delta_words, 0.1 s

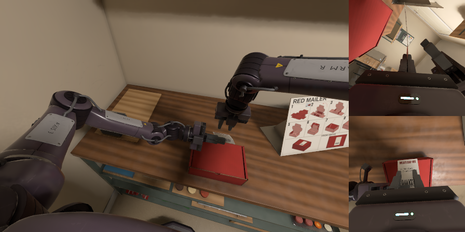R 209 453 359, 4 99 13, 97 -1 -23, 30. L 190 477 306, 97 1 -23, 12 -87 47, 0. Base. Head 16 47. Camera 1531, 0 73 68, 100 0 0

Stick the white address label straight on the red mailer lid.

R right 2 near 1 tipaway 0 L right 2 tipaway 0 close 1 B500500500 E499500
